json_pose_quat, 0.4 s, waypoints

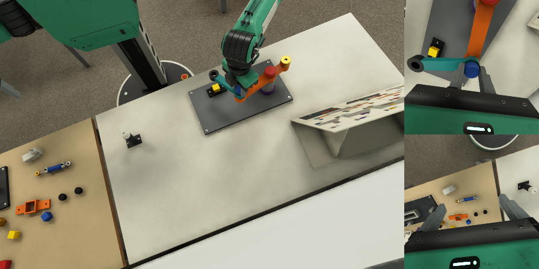R 399 -291 320, 0 0 -100, 0 100 0, 110. L 493 426 155, 1 0 -100, 91 41 1, 29. Camera 899 309 891, -36 -5 -93, 23 96 -14
{"right": {"position": [0.399, -0.291, 0.320], "rotation": [0.001, 0.000, -1.000, 0.001], "gripper": 0.110}, "left": {"position": [0.493, 0.426, 0.155], "rotation": [0.005, 0.541, 0.841, 0.006], "gripper": 0.029}}

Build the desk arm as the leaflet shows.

{"left": {"rotation": [0.003, 0.786, 0.618, 0.009], "gripper": 0.027}}
